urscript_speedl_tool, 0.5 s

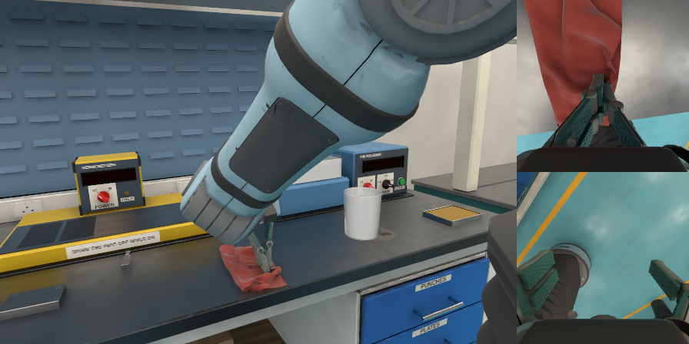R 833 159 411, 0 100 0, 93 0 -37, 120. L 1 318 621, 12 99 4, 93 -13 34, 0. Camera 339, -1 21 98, 100 4 0

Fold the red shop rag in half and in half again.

speedl(in_tool([0.000, 0.000, 0.000, 0.00, 0.00, 0.00]), a=5) # right
rq_move(0) # right
speedl(in_tool([0.000, 0.002, -0.025, 0.00, 0.00, 0.00]), a=5) # left
rq_move(255) # left
